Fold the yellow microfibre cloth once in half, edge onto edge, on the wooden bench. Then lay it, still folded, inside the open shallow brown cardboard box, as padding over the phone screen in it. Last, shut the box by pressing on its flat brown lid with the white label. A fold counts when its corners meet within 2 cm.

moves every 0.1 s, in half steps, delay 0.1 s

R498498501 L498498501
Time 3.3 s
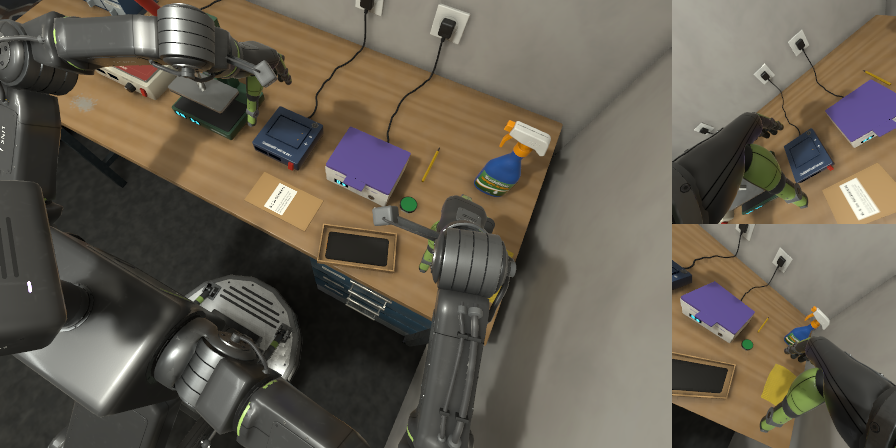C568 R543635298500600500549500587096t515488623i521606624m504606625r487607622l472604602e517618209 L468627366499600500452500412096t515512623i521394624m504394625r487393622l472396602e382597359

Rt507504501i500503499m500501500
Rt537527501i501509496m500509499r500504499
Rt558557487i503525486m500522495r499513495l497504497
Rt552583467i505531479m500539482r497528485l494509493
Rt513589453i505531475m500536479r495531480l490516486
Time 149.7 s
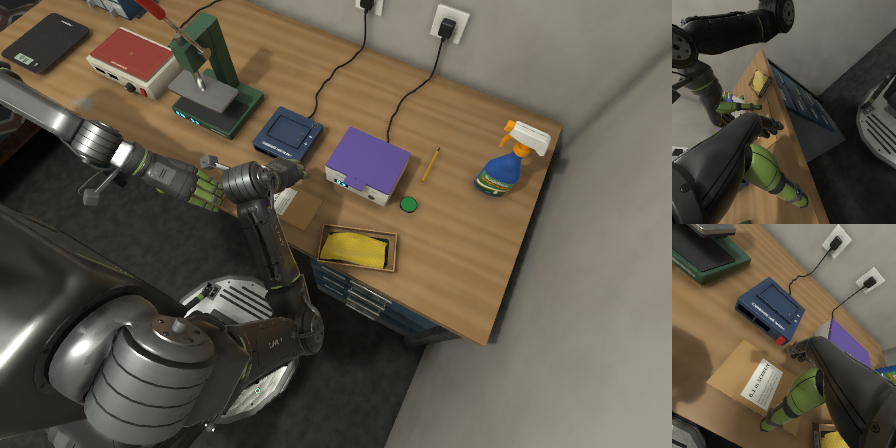C568 R467680344498600495544506590096t515488623i522606624m504607625r488607622l472604602e480668262 L416679339509598519409501542096t515512623i521394624m504393626r487393622l472396602e325607372

hold
hold
R499516498
R501532498
R501538498
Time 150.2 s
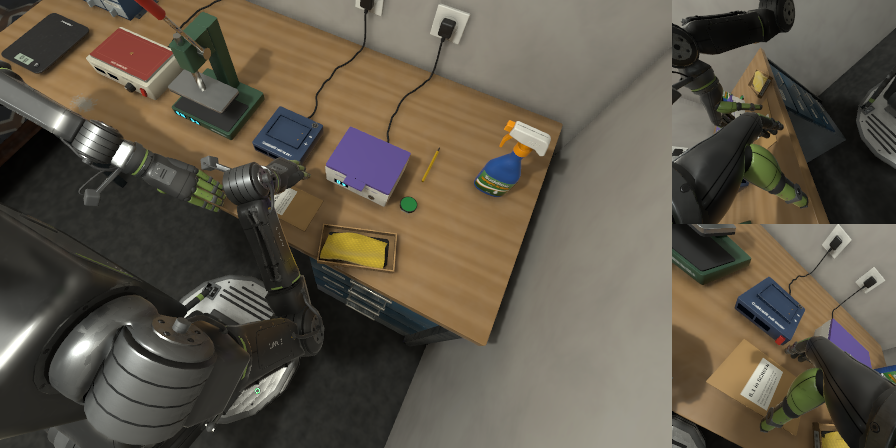C568 R467681344498600495544506590096t515488623i522606624m504607625r488607622l472604602e480668261 L416678339509598519409501542096t515512623i521394624m504393626r487393622l472396602e326607372

R501534498
R501526498
R501516498
R501510498
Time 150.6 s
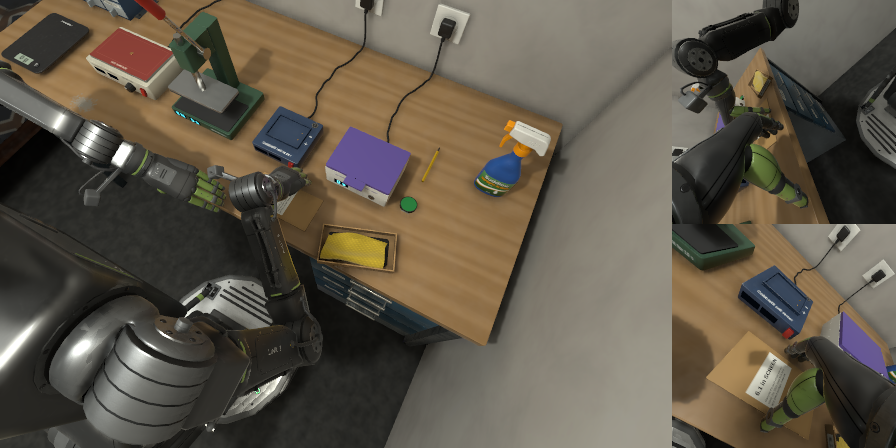C568 R467688345498600496544505590096t515488623i522606624m504606625r488607622l472604602e479669257 L416678339509598519409501542096t515512623i521394624m504393626r487393622l472396602e326607372

hold
hold
R496504493
R491500486
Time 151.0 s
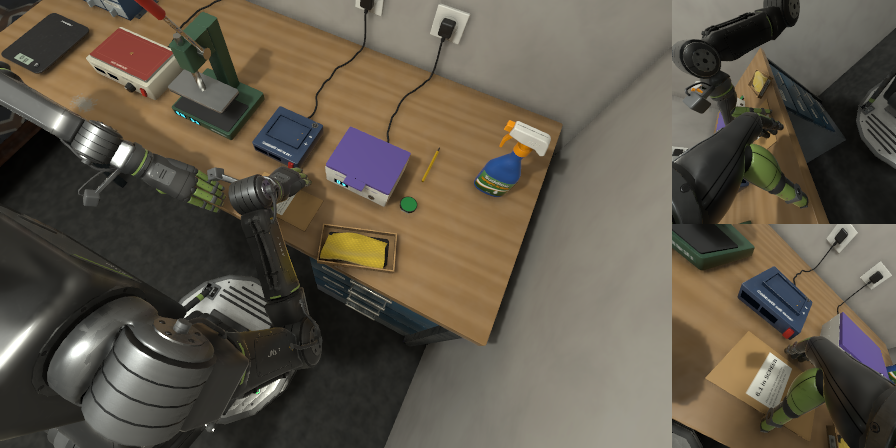C568 R467689345499600497544504590096t515488623i522606624m504606625r488607622l472604602e479669257 L416678339509598519409501542096t515512623i521394624m504393626r487393622l472396602e326607372

R487500477
R482500470
R481500466m500497501
R481500464m500496501
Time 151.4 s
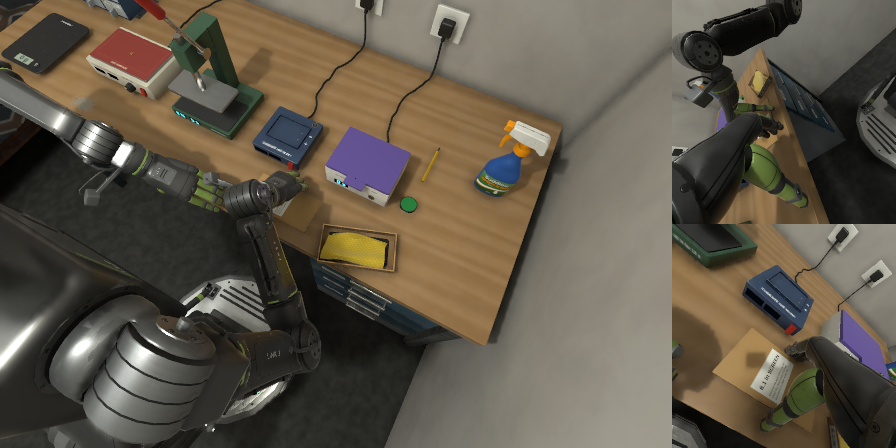C568 R465689341498600496544504590096t515488623i522606624m504609625r488607622l472604602e478670254 L416679339509598519409501542096t515512623i521394624m504393626r487393622l472396602e326607372

R481500464
R481500464m500496501
R481502464m500496501
R481502464e499500477
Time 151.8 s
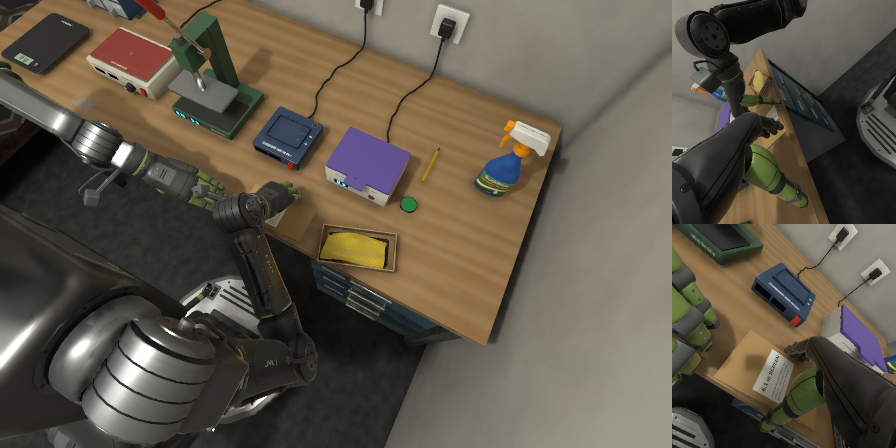C568 R460689333498600496544504590096t515488623i522606624m504607625r488607622l472604602e476671247 L416678339509598519409501542096t515512623i521394624m504393626r487393622l472396602e326607372

R483500464
R484500467498500501500m500496501
R491500484504500499500m500496501
R499498498509500495500
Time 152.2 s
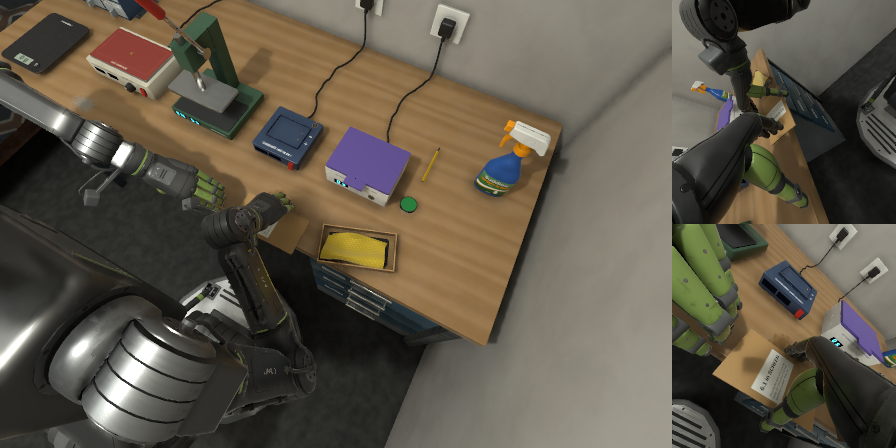C568 R457689327498600496544504590096t515488623i522606624m504607625r488607622l472604602e476671243 L416678339509598519409501542096t515512623i521394624m504393626r487393622l472396602e326607372

R502502501516500491500
R502508499522500489500m500501500
R501514496526502488500m500503499
R498514494528502487500
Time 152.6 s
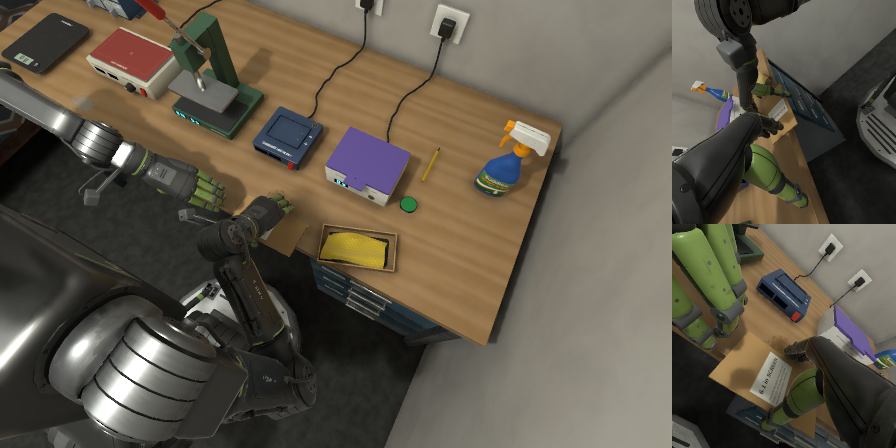C568 R457690327505599510544489589096t515488623i522606624m504604626r488607622l472604602e476670234 L416678339509598519409501542096t515512623i521394624m504393626r487393622l472396602e326607372

R499512496524500489500
R499510498518498490500
R499506498511500495500
hold
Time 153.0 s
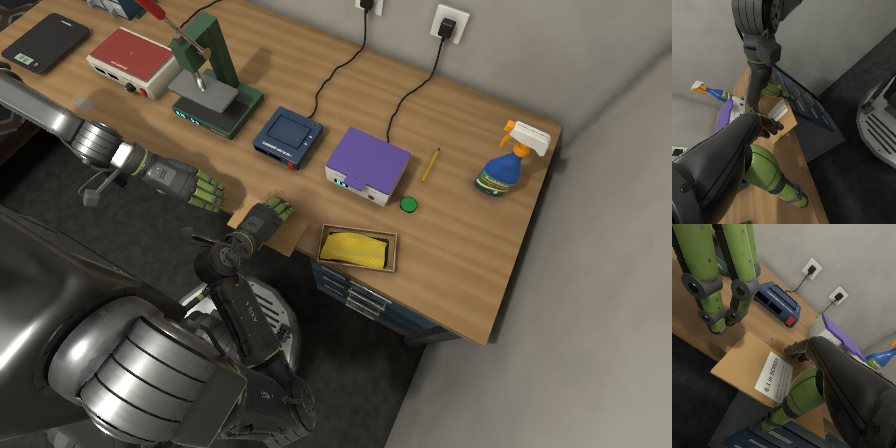C568 R457692327513596524542473586096t515488623i522606624m504606625r488607622l472604602e476669227 L416678339509598519409501542096t515512623i521394624m504393626r487393622l472396602e326607372

hold
L520512490501506502500
L540528479501510502500e563510522
L542540479501510502500e569516519
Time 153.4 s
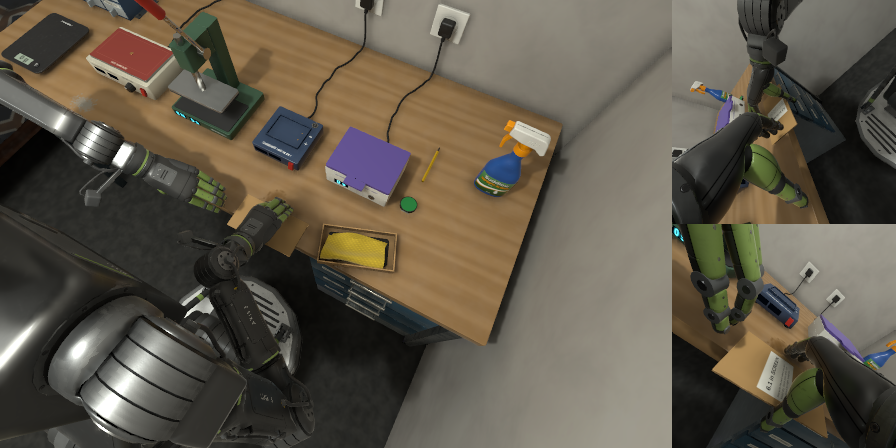C568 R457693327513596526542471586096t515488623i522606624m504606625r488607622l472604602e475669226 L419680337509598519411500545096t515512623i521394624m504393626r487393622l472396602e332609374

L533546484500508500500e552528507
L518538490e527528500
L505524496
L499516498
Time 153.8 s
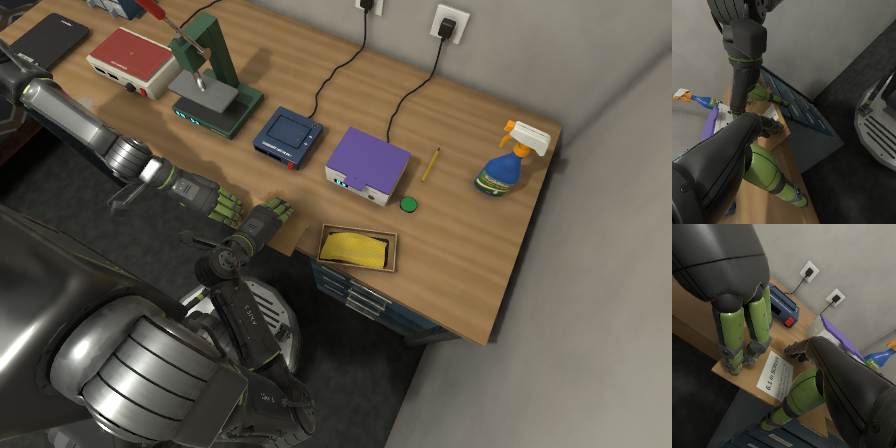C568 R457693327513596526543471586096t515488623i522606624m504606625r488607622l472604602e475669226 L425689335510598518413500549096t515512623i521394624m504393626r487393622l472396602e339613376

R499498498 L498516501
hold
hold
Ri499498501
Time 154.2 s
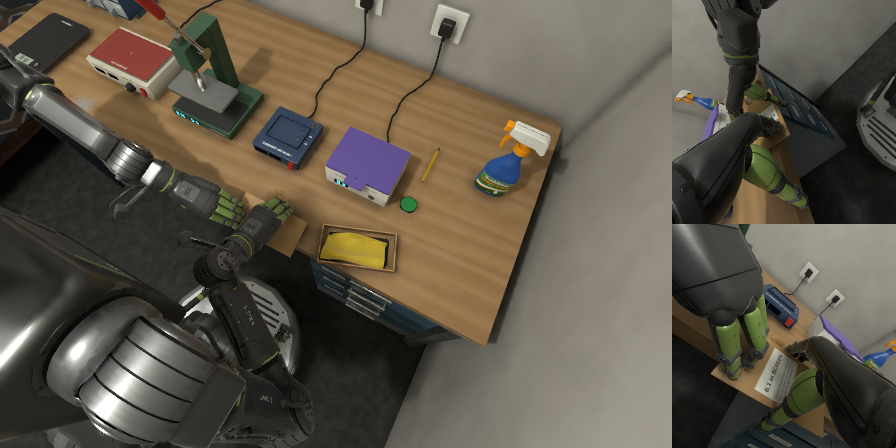C568 R457692327513596526542471586096t515488623i521607624m504606625r488607622l472604602e476669226 L425690334512598518413502549096t515512623i521394624m503394625r487393622l472396602e338614375

Lm502500501
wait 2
Lm502500501
R502500501
Ri501498501 Lm502500501
hold
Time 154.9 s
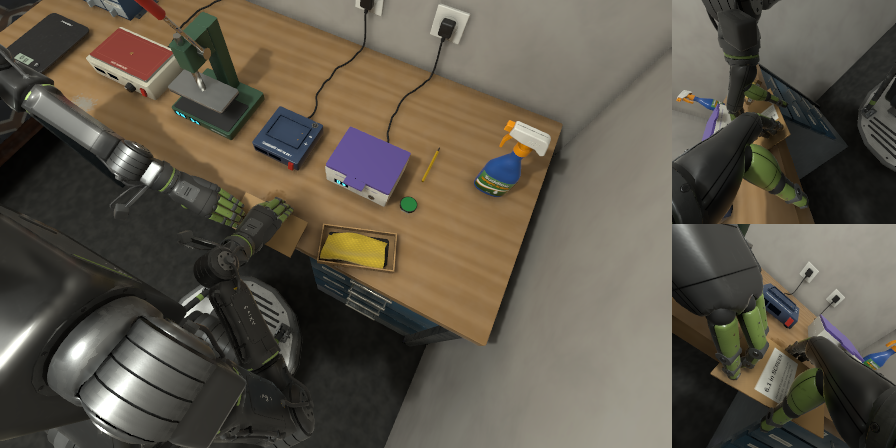C568 R457693327513596526542471586096t515488623i521606624m504606625r488607622l472604602e476669227 L425690334513598517413503549096t515512623i521394624m503394625r487393622l472396602e338615375

Lm502500501
hold
Rt500504501i500499500m500495500r500495500l500497502
Ri499500500 L498510501m503499502
Rt500505501m500495500l500497502
Rt500507501i500501500m500495500r500496500l500496502
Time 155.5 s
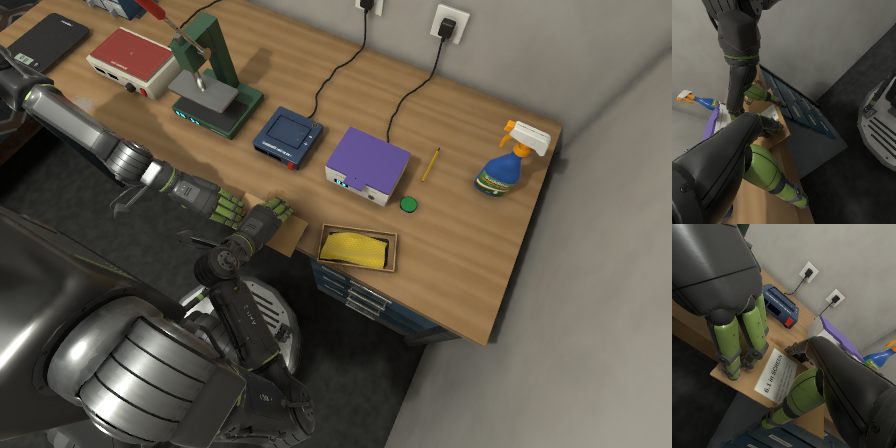C568 R457692328513596526542471586096t515491624i521605624m504602625r488602622l472602604e476669227 L425690334513598517413503549096t515512623i521394624m504394625r487393622l472396602e338615375

Rm500495500r500496500
Rt500501500m500495500r500501500l500497502
Rt500504501i500497501m500499500r500499500
Rt500510502i500495502m500499501 Lm502499500
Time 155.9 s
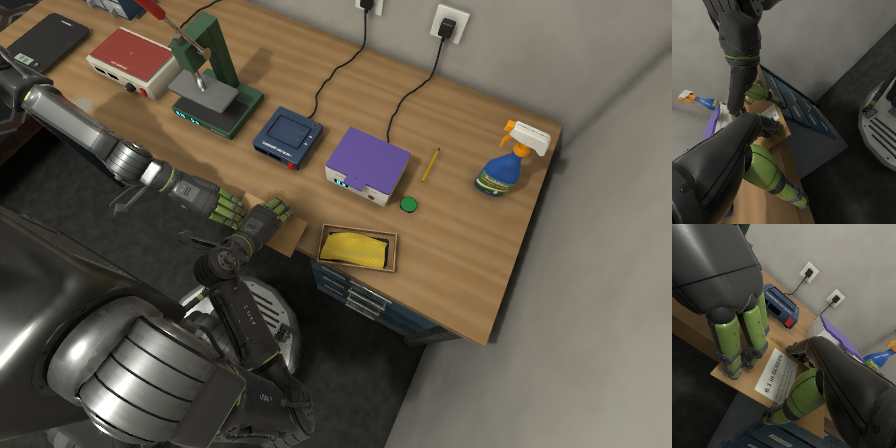C568 R457693327513596526542471586094t515494624i521606624m504599625r488602622l472598606e476669227 L425690334513598517413503549096t515512623i521394624m504394626r487393622l472396602e338615375

Rt500516502i500492502m500497500
Rt500516502r500498500
Rt500516501i500492502m500495500
Rm500495500r500496501 L498510501502500508500
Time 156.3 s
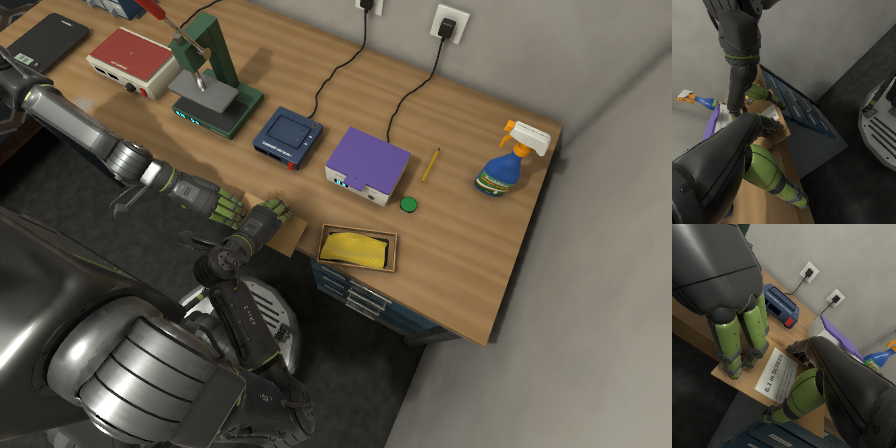C568 R457693327513596526542471586090t515497625i521604624m504599625r488601621l472596607e476669226 L425690334513598518413503549096t515512623i521394624m504394625r487393622l472396602e338615375

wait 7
Lm502500501
hold
hold
L493490504
L486468510500498508500m502500502
R500498500 L484446522497494505500m500501501
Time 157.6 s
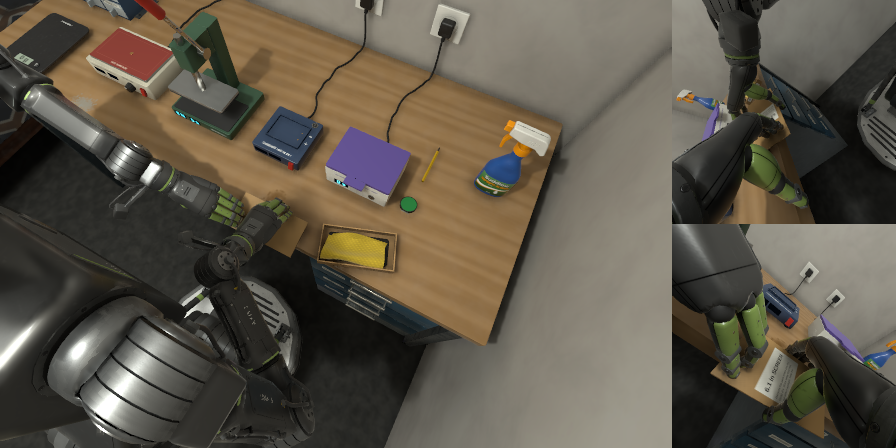C568 R457693327513596526542471586089t516497624i521604624m504599625r488601622l472596607e476669226 L424690335512598518413502549096t515512623i521394624m505393626r487393622l472396602e338614375

R500494500498500501500 L475438533495486504500m499500500
R504478505495500504500 L469444541493478504500m498500499
R512462511489500505500e514504540 L467452548489472505500
R522450512483498507500 L466456552487470506500m499500499
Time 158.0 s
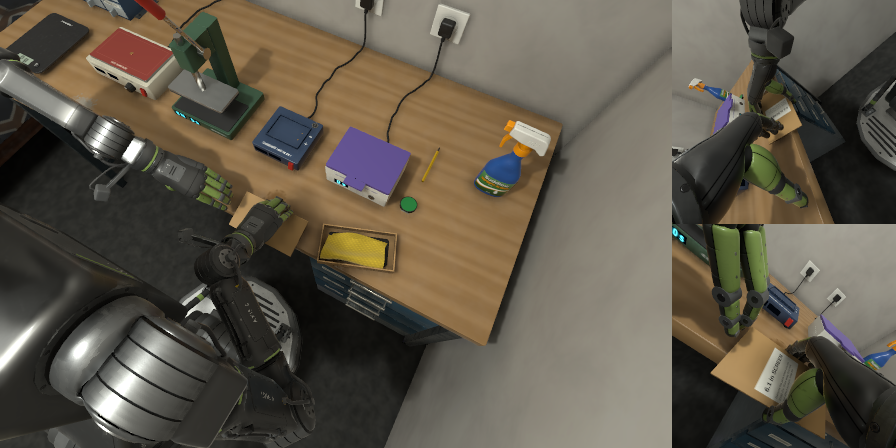C568 R458691328512596524543473586089t516497624i521604624m504599625r488601622l472596607e476669228 L419678341507599516408500540096t515512623i521394624m505393626r487393622l472396602e330603374

R535446510481496508500 L467458550487472504500
R559452503481492508500t498514502 L474466539489476504500
R581460492481488508500e534488517 L482474529492482502500e475476487
R593470482483484507500e583456491 L492484515
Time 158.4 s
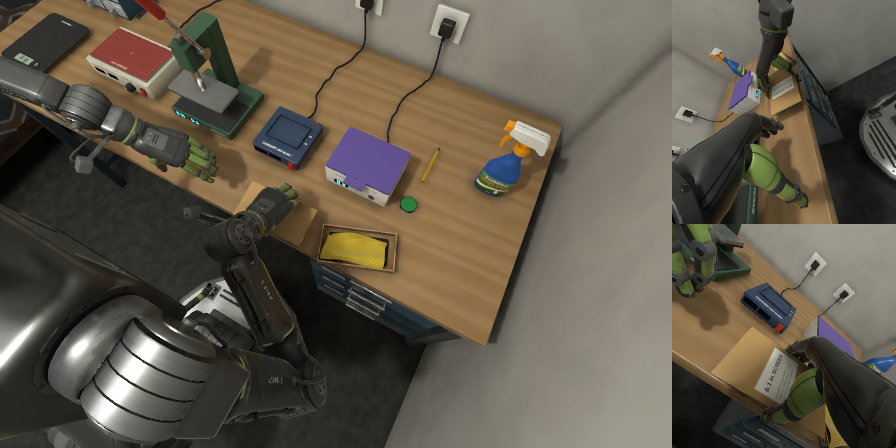C568 R468679330506599510540489591089t515497624i521604624m504599625r488601622l472596607e484668239 L411669352502600506402500518096t515512623i521394624m504394625r487393622l472396602e317594369

R592478472487482506500e605436468 L499494502501498502500
R595484462492482502500e587430442
R589492456495482504500
R586496455496482501500 L498498499500500500500
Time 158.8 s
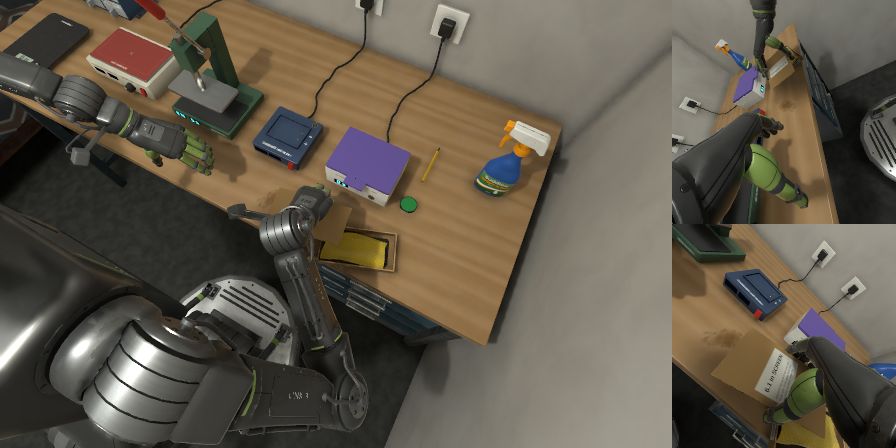C568 R488675323501600502528498596090t514497625i521604625m504599625r488601622l472596607e504653228 L411668354500600506401500516096t515512623i521394624m504393625r487393622l472396602e317593369

R583500456498482501500 L498498499
R572510461500486500500
R561518469500490500500t501514502i499494502
R547524477500492500500
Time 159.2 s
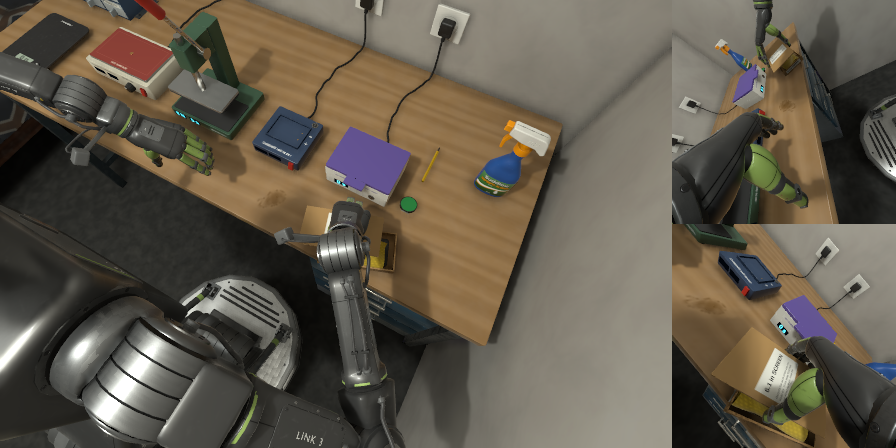C568 R506677314500600500516500599090t514497625i521604625m504599625r488601622l472596607e510638214 L410668354500600505401500516096t515512623i521394624m504393625r487393622l472396602e317593369

R536524483500494500500
R520514490
hold
hold
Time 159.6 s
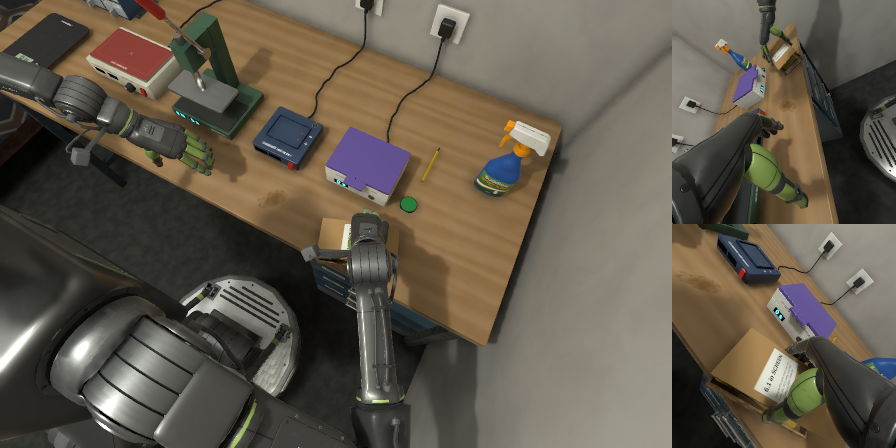C568 R512681311500600500513500599090t516497625i520605624m504599625r487601622l472596607e511635211 L410668354500600506401500516096t515512623i521394624m504393625r487393622l472396602e317593369

Rt499514501
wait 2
R496498499
R495498497
hold
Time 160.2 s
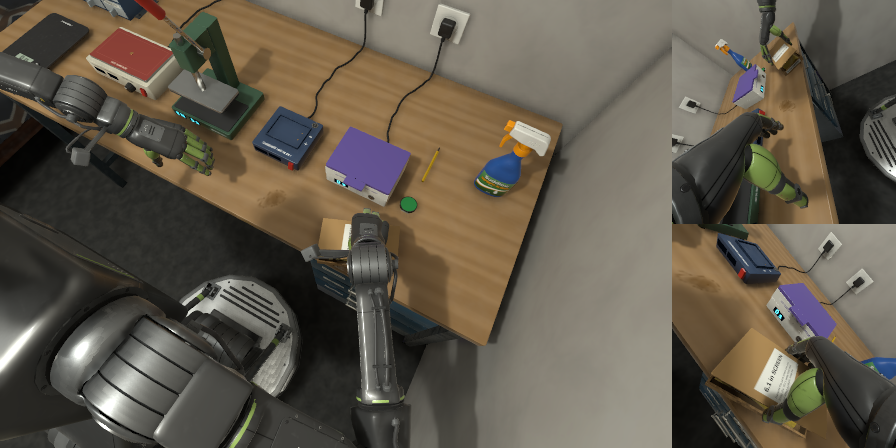C568 R512681311500600500513500599090t516497625i520605624m504599625r487601622l472596607e511635211 L410668354500600506401499516096t515512623i521394624m504393625r487393622l472396602e317593369

R498498499
Rt498514501i500493502
hold
R499502498501500502500
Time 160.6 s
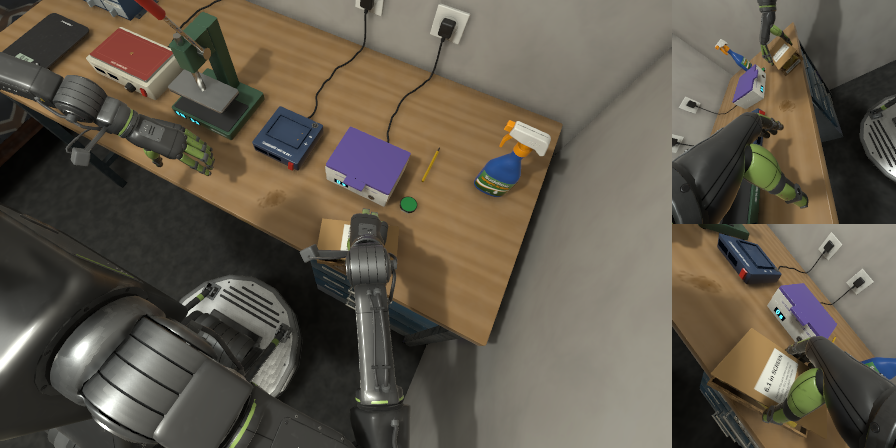C568 R512681311500600500513500599089t515497624i520605624m504599625r487601622l472596607e511635211 L410668354500600506401500516096t515512623i521394624m504393625r487393622l472396602e317593369

R499510496506498506500
R501516496509498508500
R503516495508500506500
R501514496
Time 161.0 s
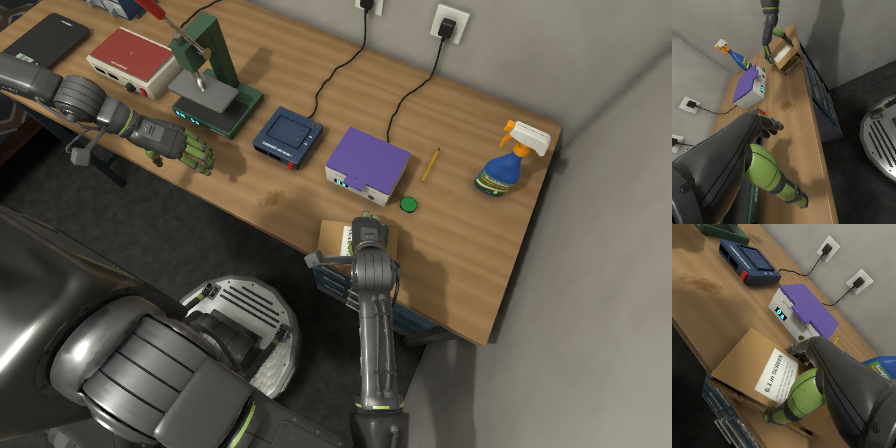C568 R512684311496600504512496599089t514497624i520605625m504599625r487601622l472596607e510635209 L410668354500600506401500516096t515512623i521394624m504393625r487393622l472396602e317593369

R499514498502500501500
R498514501
R498516499
R498516499
